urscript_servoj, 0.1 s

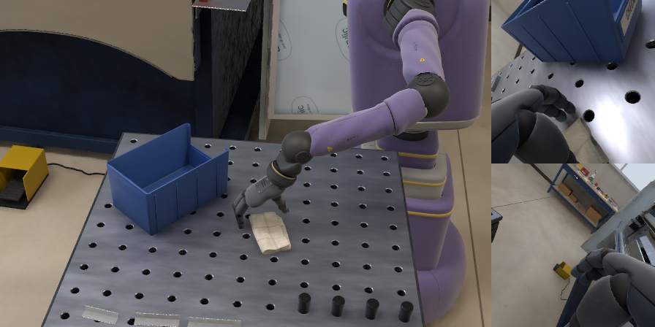R joints 115 3 -67 106 74 -115 95, 412 36 1144, 0 0 -100, 100 0 0, 83, tips 17 -11 104, 26 92 107, 7 92 107. L joints 119 103 -125 80 89 -48 2, 361 697 823, -16 -9 -98, -91 -38 18, 83, tips 17 11 104, 26 -91 107, 7 -91 107. Torso joints 274. Camera 218 1809 1815, 13 -79 -60, -98 -18 2
servoj([2.0148, 0.0591, -1.1717, 1.8527, 1.2952, -2.0144, 1.6569]) # right
rq_move(0) # right
set_thumb([0.017, -0.011, 0.104]) # right
set_index([0.026, 0.092, 0.107]) # right
set_middle([0.007, 0.092, 0.107]) # right
servoj([2.0789, 1.7938, -2.1784, 1.4006, 1.5458, -0.8298, 0.0324]) # left
rq_move(0) # left
set_thumb([0.017, 0.011, 0.104]) # left
set_index([0.026, -0.091, 0.107]) # left
set_middle([0.007, -0.091, 0.107]) # left
set_torso([0.274])

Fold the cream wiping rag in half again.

servoj([2.0158, 0.0578, -1.1715, 1.8508, 1.2953, -2.0145, 1.6561]) # right
servoj([2.0780, 1.7854, -2.1909, 1.3890, 1.5625, -0.8323, 0.0229]) # left
set_index([0.026, -0.092, 0.107]) # left
set_middle([0.007, -0.095, 0.106]) # left
